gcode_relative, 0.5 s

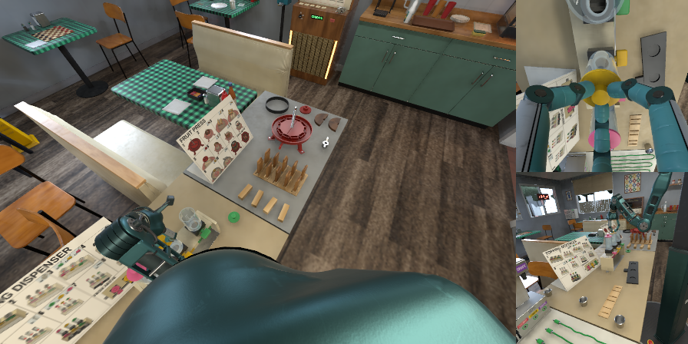R 391 165 292, 0 -1 -100, -100 0 0, 18, tips 0 -19 150, 14 8 149, -15 9 149. Base. Head -25 55. Camera 95 -30 923, 52 -24 -82, -42 -91 0

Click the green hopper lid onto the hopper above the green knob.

G91 G1 X-0.2 Y-0.9 Z18.0 A0.0 B0.0 C0.0 S37.6
M100 (thumb) 0.0 -13.6 5.7
M100 (index) 16.4 10.3 7.4
M100 (middle) -16.6 9.5 8.2
